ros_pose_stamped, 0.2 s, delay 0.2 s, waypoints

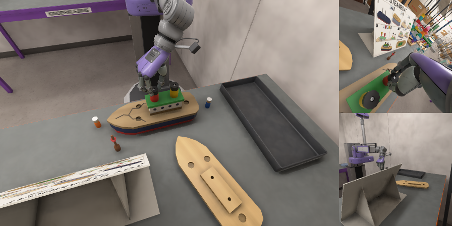R 681 -56 167, -1 1 -100, 51 -86 -1, 21, tips 17 28 122, 23 63 123, 5 63 123, -8 28 66, -17 31 57. Base. Camera 1102 -79 574, -61 11 -79, 17 99 1
pose: {position: {x: 0.6805, y: -0.0556, z: 0.1670}, orientation: {x: -0.964, y: -0.266, z: 0.005, w: 0.004}}
gripper: {position: 0.0205}
thumb: {thumb_x: 0.0166, thumb_y: 0.0277, thumb_z: 0.1218}
index: {index_x: 0.0232, index_y: 0.0630, index_z: 0.1228}
middle: {middle_x: 0.0055, middle_y: 0.0635, middle_z: 0.1228}
ring: {ring_x: -0.0081, ring_y: 0.0277, ring_z: 0.0657}
little: {little_x: -0.0167, little_y: 0.0309, little_z: 0.0570}
base: {forward: 0.0000, left: 0.0000, turn_left: 0.000}

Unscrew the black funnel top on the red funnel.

pose: {position: {x: 0.6803, y: -0.0557, z: 0.1672}, orientation: {x: -0.743, y: -0.669, z: 0.003, w: 0.003}}
gripper: {position: 0.0065}
thumb: {thumb_x: 0.0160, thumb_y: 0.0483, thumb_z: 0.1143}
index: {index_x: 0.0221, index_y: 0.0525, index_z: 0.1207}
middle: {middle_x: 0.0054, middle_y: 0.0520, middle_z: 0.1180}
ring: {ring_x: -0.0082, ring_y: 0.0278, ring_z: 0.0637}
little: {little_x: -0.0163, little_y: 0.0306, little_z: 0.0583}
base: {forward: -0.0001, left: 0.0000, turn_left: 0.000}
